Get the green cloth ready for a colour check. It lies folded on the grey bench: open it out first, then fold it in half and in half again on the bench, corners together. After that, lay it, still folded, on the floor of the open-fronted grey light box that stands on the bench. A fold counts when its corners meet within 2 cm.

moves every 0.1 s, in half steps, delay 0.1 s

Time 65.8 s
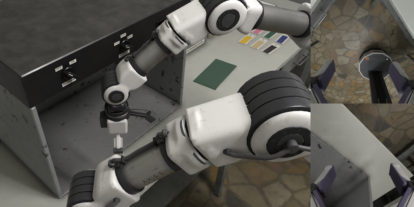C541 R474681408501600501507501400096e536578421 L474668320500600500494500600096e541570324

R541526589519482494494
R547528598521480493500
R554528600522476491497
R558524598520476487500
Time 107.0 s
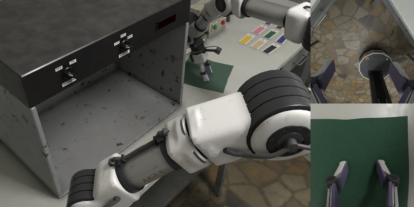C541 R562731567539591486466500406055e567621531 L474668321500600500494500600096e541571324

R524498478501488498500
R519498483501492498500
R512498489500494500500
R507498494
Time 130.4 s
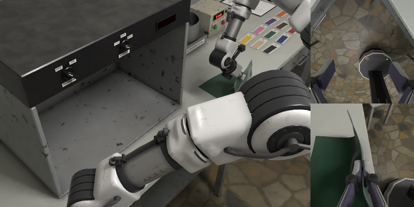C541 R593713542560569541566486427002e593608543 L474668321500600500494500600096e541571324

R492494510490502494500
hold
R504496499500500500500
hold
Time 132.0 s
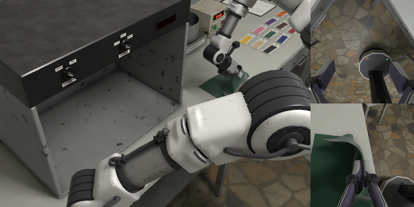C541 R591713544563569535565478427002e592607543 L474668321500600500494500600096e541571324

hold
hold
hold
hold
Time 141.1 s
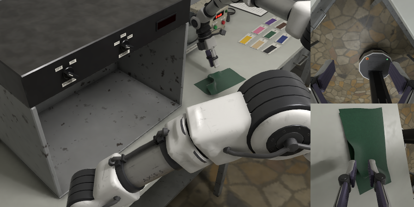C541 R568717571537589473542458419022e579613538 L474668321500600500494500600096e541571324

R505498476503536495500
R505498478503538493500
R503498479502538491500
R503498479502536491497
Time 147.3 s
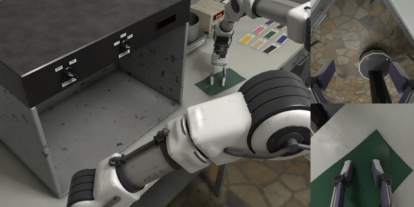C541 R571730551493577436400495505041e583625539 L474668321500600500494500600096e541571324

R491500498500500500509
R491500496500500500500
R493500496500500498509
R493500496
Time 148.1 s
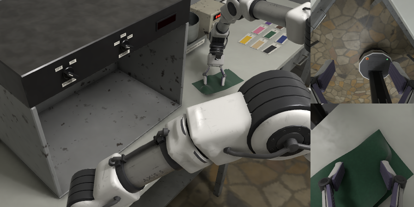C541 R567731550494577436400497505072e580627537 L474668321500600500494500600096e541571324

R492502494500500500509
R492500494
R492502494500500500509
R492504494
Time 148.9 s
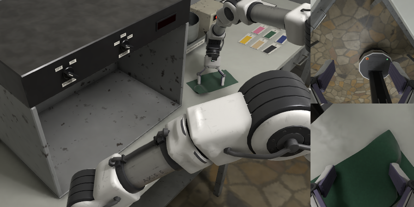C541 R563733549495576436400498505095e577631535 L474668320500600500494500600096e541571324

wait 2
R499478506500500500496
R497458513
R492442518498500500496
R488436519
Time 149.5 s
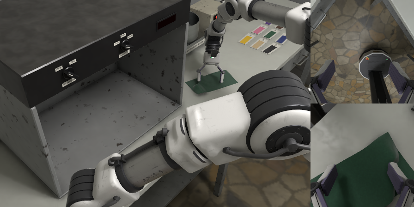C541 R562728551495576436400498505090e578627536 L473668321500600500494500600096e541571324

R488438517498500500500
R489450513498500500500
R493470506498500500500
hold
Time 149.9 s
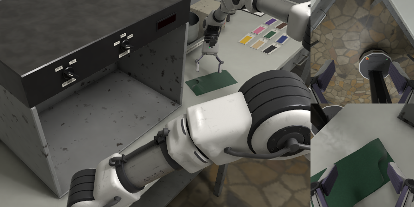C541 R559717555495576435400498505090e583620539 L474668320500600500494500600096e541571324

hold
hold
hold
R495502497506494501486
R487508495513488501463
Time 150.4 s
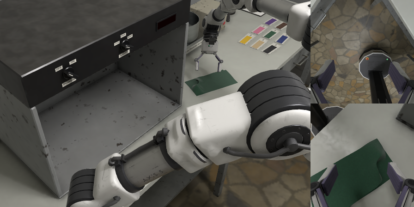C541 R559717555495575434400498505090e583619539 L474668321500600500494500600096e541571324

R476514493518482500500
R472518494522480499460
R474520496520480499481
R481522496518484500493
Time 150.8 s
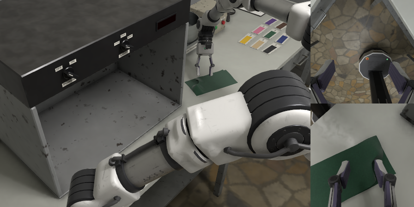C541 R555720555502582443400498494039e578618538 L474668321500600500494500600096e541571324

R491528498
R497530497504496501500
R501520498
hold
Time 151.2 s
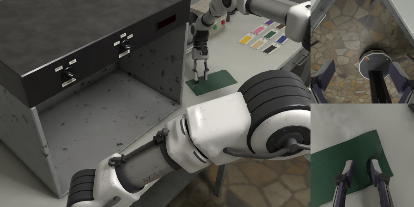C541 R552726555506586450401499486032e573621534 L474668321500600500494500600096e541571324

hold
R503496497
hold
R503498497
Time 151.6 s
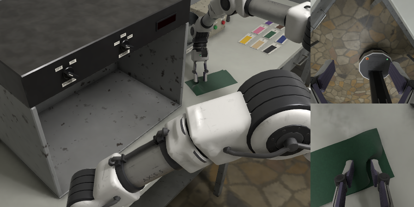C541 R551727555506586450401499486032e572622534 L474668321500600500494500600096e541571324

R506502499502500500500
R508504498
R506506499
R503506497
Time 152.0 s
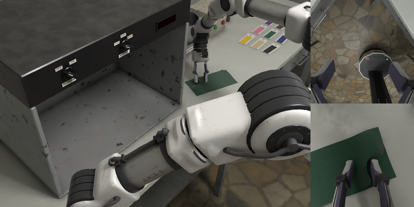C541 R552728555506587451401499486032e572622534 L474668321500600500494500600096e541571324

R501504498
R503504497
R501504498
R501506498
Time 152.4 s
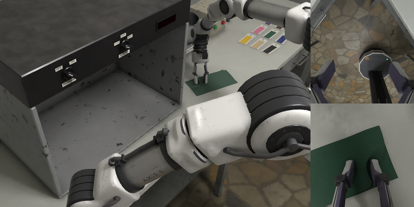C541 R552730555506587451401499486032e571625533 L474668321500600500494500600096e541571324

R503496497
hold
hold
hold
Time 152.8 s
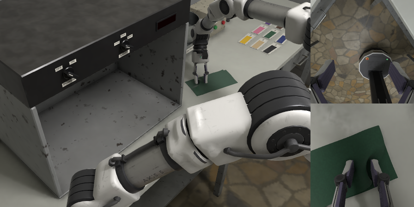C541 R552730555506587451401499486032e571625533 L474668320500600500494500600096e541571324

hold
hold
R501498498500500498500
hold
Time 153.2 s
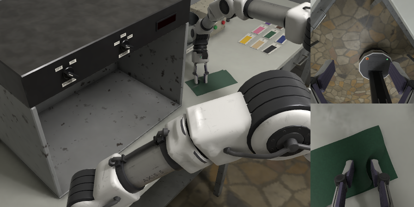C541 R552730555507587451401499486032e571625533 L474668320500600500494500600096e541571324

R501500498500500498500
R501500498
R501500498500500500503
R499502496
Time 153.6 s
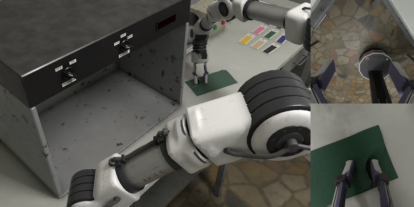C541 R552730555508586450401501486033e571626532 L474668320500600500494500600096e541571324

R497500497500500500507
R497500497
R497500497500500500504
R497502497
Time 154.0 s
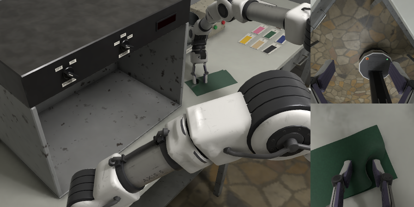C541 R551730555508586450401501486040e570627532 L474668321500600500494500600096e541571324

R499500496
R501500496502500501500
hold
R501500498
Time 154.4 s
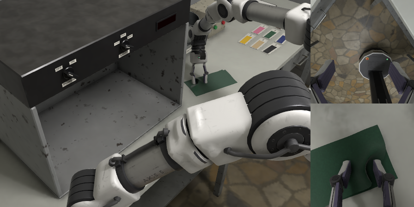C541 R551731554508587451401501486044e570627531 L474668320500600500494500600096e541571324

hold
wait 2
R501500496500500502505
R499500496
R497502497500500502509
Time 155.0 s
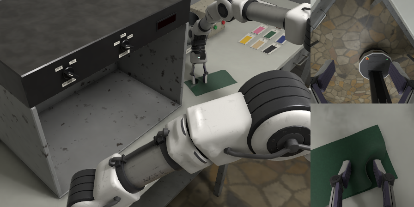C541 R550731554508587451401501486044e570627531 L474668320500600500494500600096e541571324

R497500497
R499500494500500500504
R499500494
R499500496500500500504
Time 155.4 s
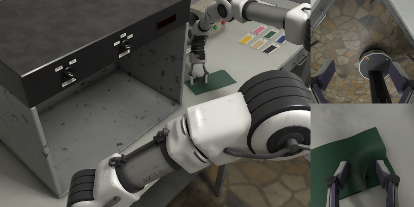C541 R549731554507587451401500486056e569627531 L474668321500600500494500600096e541571324

R497502495
hold
R499500496
hold
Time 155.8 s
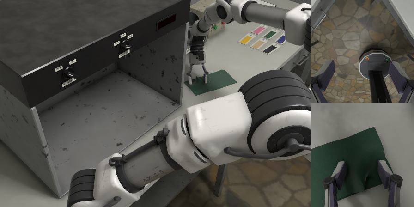C541 R549731554508587451401500486061e568628531 L474668320500600500494500600096e541571324

hold
hold
R499500496500502502504
R497500497
R495500497499502502504
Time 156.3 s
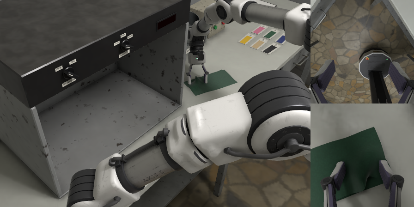C541 R548731554507587451401500486065e568628530 L474668320500600500494500600096e541571324

R497502497499504502500
R499500496500504502504
R497500497500504502500
R497500497500504502504
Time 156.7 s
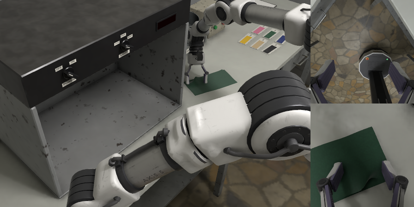C541 R547732554506586450401500488072e568629530 L474668320500600500494500600096e541571324

R497502497
R499500496500502500500
hold
R501500498500500500500
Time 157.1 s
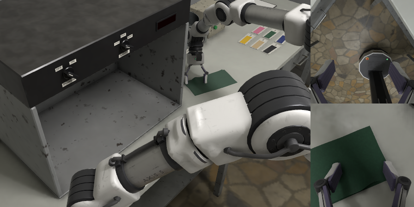C541 R546732553505586450400500490077e568629530 L474668320500600500494500600096e541571324

hold
R501500498500500500503
R503500497500498500500
R505500497500498500503
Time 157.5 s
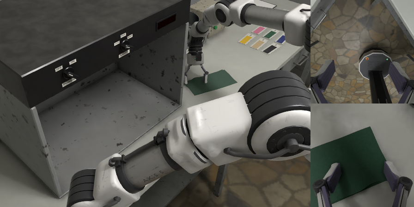C541 R546732554505586450400500490080e568630529 L474668320500600500494500600096e541571324

R507500496500496502500
R507500496500496502503
R508500498
hold
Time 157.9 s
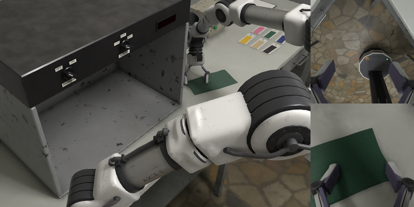C541 R547733554506586450401500488086e568630530 L474668321500600500494500600096e541571324

hold
hold
R503474497
R503456495500496500497
R503456493500486500500
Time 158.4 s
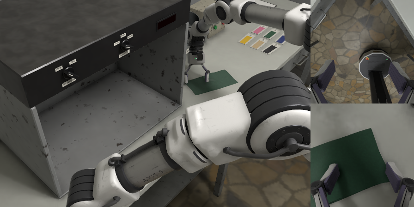C541 R547730554506586450401500487086e568628530 L473668321500600500494500600096e541571324

R504470489498474499495
R504480489498466499500
R504484489497462497500
R510484491499462496500
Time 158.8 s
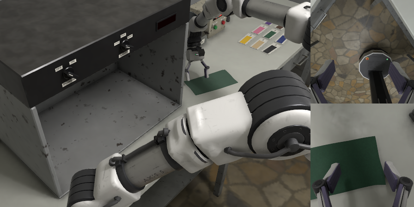C541 R547725552516586451405500469080e568622531 L474668320500600500494500600096e541571324

R517482494501462496496
R524482497503462495500
R526482498503462493497
R527484502503462493500
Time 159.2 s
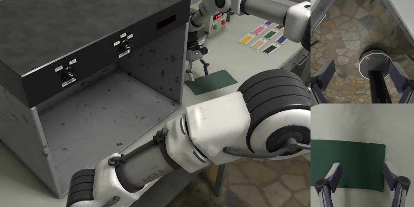C541 R550722552531586458417503444074e566618530 L474668321500600500494500600096e541571324

R525486502503462493500
R528490504503462493500
R526492504503462495496
R526494506503460495500
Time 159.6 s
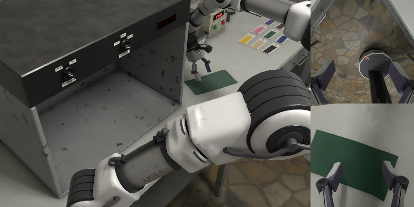C541 R555720553543585468432506427073e565614530 L474668321500600500494500600096e541571324

R526494506503460495500
R522496507503462495500
R520496508501462496496
R518498506501462496500
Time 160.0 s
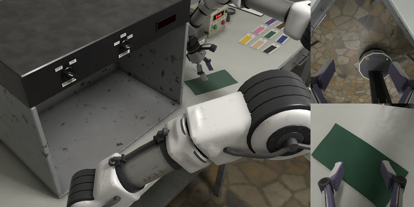C541 R560720555553583485459510409067e565611530 L474668321500600500494500600096e541571324

R518498506501462496500
R516498507499462496500
R512498506499462496500
R509500504497462497500
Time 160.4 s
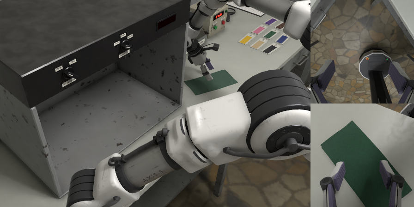C541 R563720557557582500485510402065e565609530 L474668321500600500494500600096e541571324

R509502502498462499500
R507502503498462499500
R504502501498462499500
R502502500495462497500
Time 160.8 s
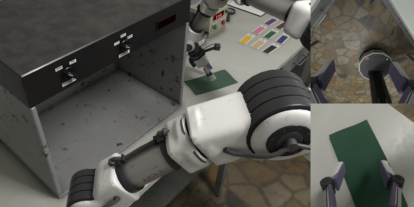C541 R564721557557581512509508401065e564608530 L474668321500600500494500600096e541571324

R501502496494462499500
R499502496494462499500
R499504494494462499500
R499506494494464499500
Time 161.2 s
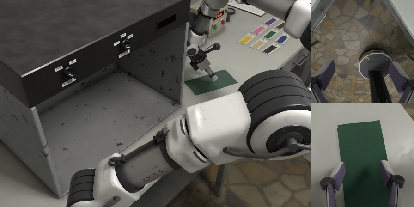C541 R563722557553581525539503408065e564606529 L474668321500600500494500600096e541571324

R499508494494470499500
R499522496496482501500
R501534498500492500500
R501526498
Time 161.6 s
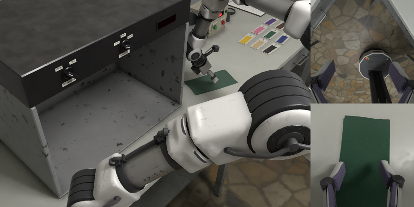C541 R562725557548582531554500416065e563607528 L474668321500600500494500600096e541571324

hold
hold
hold
hold
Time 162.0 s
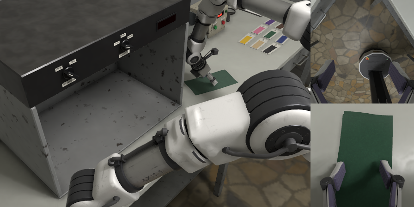C541 R562729557548582532555500417065e560610526 L474668321500600500494500600096e541571324

R504500499
R504502499499502502500
R504504499
R504506499
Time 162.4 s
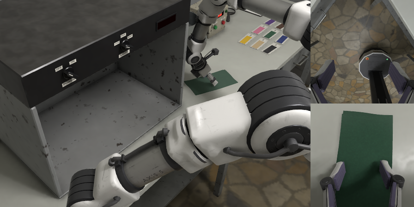C541 R563730557547582531555500416065e560610526 L474668321500600500494500600096e541571324

R504506499
R501506498
R501506498
R503496497500500500497
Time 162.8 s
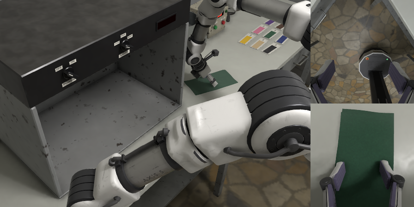C541 R563731557547582531555500416066e559612525 L474668320500600500494500600096e541571324

R504496499500500500507
R504498499500500500490
hold
hold
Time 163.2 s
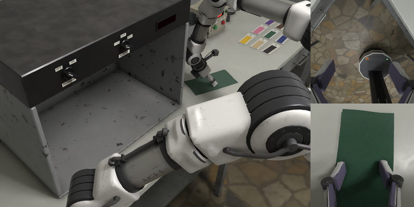C541 R563731557547582531555500416063e559612526 L474668321500600500494500600096e541571324

R504500499500500500508
hold
hold
R503500497
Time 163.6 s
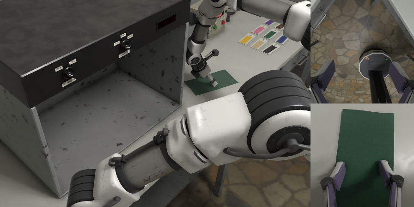C541 R563731557547582531555501416064e559612526 L474668320500600500494500600096e541571324

R503500497498500499500
R506500499498502499497
R506498499500504500509
R509498496500510500500
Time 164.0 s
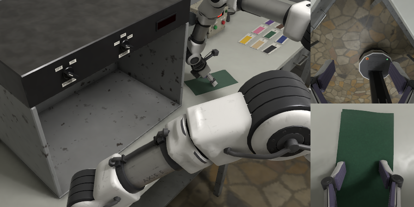C541 R563731557548582531554500416062e559612525 L474668320500600500494500600096e541571324

R511500495498516499500
R513498495498520499500
R515498494500524500500
R519498494500530500500
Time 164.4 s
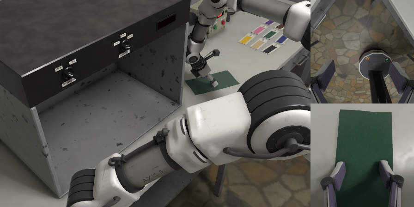C541 R564731557551582525544500410064e559612526 L474668321500600500494500600096e541571324

R519498494500534500500
R521500493500538498500
R523498493500538498500
R521498493498534500500
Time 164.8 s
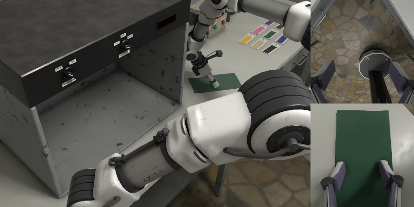C541 R567731556555582514525500403064e561614527 L474668321500600500494500600096e541571324

R517498494498526500500
R515498494500522500500
R515500494500522498500
R515498494498522499500
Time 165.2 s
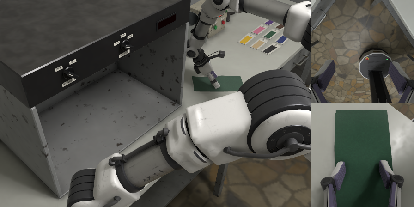C541 R570731555557582502503500400064e563615528 L474668321500600500494500600096e541571324

R515498494498522500500
R517500494500522500500
R517498494500524500500
R519498494498530500500
